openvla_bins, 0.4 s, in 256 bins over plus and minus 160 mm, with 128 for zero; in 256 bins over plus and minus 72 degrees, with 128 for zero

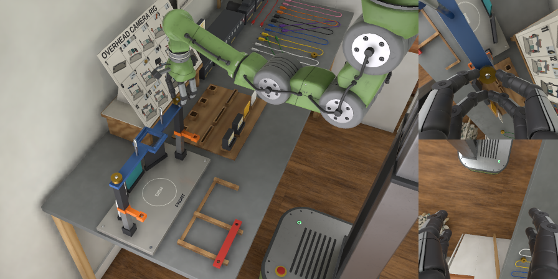R 562 -236 1503, 0 68 73, -96 -19 18, 126, tips 18 -74 147, 18 74 147, -18 74 147, -18 -74 147. L -84 -131 1283, -1 67 74, -55 -62 56, 21, tips 19 17 147, 18 -20 147, -18 -5 142, -18 5 142. Base. Camera 1133, 0 -68 -73

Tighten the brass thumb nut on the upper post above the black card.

128 128 128 128 128 128 255 128 128 128 128 128 128 128 128 128 128 128 128 128 127 127 128 126 125 48 129 148 137 126 100 142 128 113 136 128 143 136 128 128 128
